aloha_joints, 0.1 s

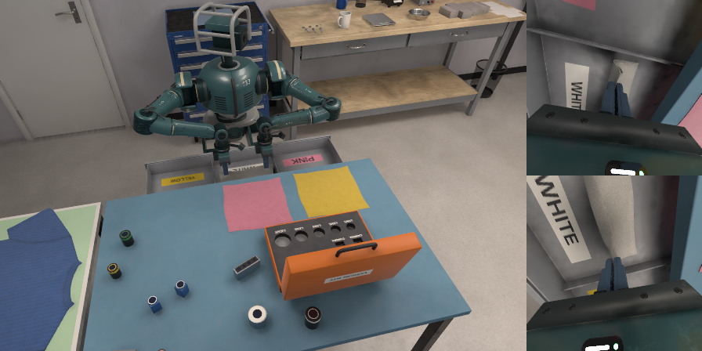R joints 101 32 -113 127 -98 71 6, 344 -93 772, 10 0 -99, 99 -1 10, 2. L joints 85 36 -96 127 76 -86 2, 345 95 774, 10 0 -99, 99 0 10, 2. Torso joints 257. Base. Camera 1538 -152 1857, -71 14 -69, 21 98 -3
[1.482, 0.627, -1.667, 2.216, 1.319, -1.495, 0.030, 0.02, 1.769, 0.556, -1.969, 2.212, -1.714, 1.245, 0.101, 0.02, 0.257, 0.000, 0.000, 0.000]

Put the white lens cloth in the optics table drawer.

[1.449, 0.629, -1.705, 2.285, 1.231, -1.490, 0.107, 0.01, 1.762, 0.536, -2.014, 2.279, -1.812, 1.230, 0.212, 0.01, 0.254, 0.000, 0.000, 0.000]
